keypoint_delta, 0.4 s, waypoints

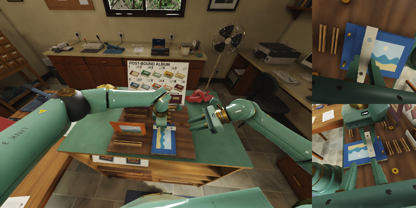R 169 426 273, -79 61 6, 8 1 100, 31. L 37 496 308, 10 100 -3, -8 -2 -100, 21. Base. Head -7 46. Camera 571, 0 72 70, 100 0 0

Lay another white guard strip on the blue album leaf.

R500500500500500500500500500 L500503514501500511499500491 B500500500 E500500
